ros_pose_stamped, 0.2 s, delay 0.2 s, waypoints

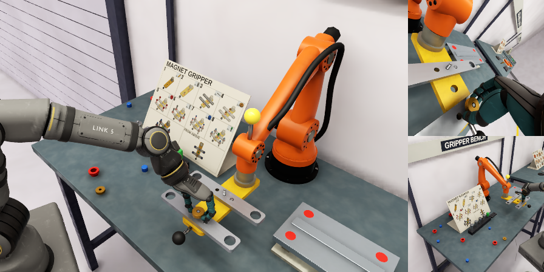R 469 -151 169, 0 0 -100, 57 -82 0, 26, tips 13 18 104, 18 57 106, 3 56 105. Base. Camera 204 -597 782, 42 68 -60, 86 -52 1
pose: {position: {x: 0.4689, y: -0.1506, z: 0.1692}, orientation: {x: 0.954, y: 0.299, z: 0.000, w: 0.001}}
gripper: {position: 0.0257}
thumb: {thumb_x: 0.0126, thumb_y: 0.0180, thumb_z: 0.1045}
index: {index_x: 0.0183, index_y: 0.0567, index_z: 0.1058}
middle: {middle_x: 0.0027, middle_y: 0.0560, middle_z: 0.1050}
base: {forward: 0.0000, left: 0.0000, turn_left: 0.000}

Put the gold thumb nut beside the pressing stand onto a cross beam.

pose: {position: {x: 0.4687, y: -0.1513, z: 0.1688}, orientation: {x: 0.954, y: 0.299, z: -0.001, w: 0.002}}
gripper: {position: 0.0472}
thumb: {thumb_x: 0.0129, thumb_y: 0.0084, thumb_z: 0.1045}
index: {index_x: 0.0183, index_y: 0.0679, index_z: 0.1058}
middle: {middle_x: 0.0032, middle_y: 0.0682, middle_z: 0.1050}
base: {forward: -0.0002, left: 0.0000, turn_left: 0.000}
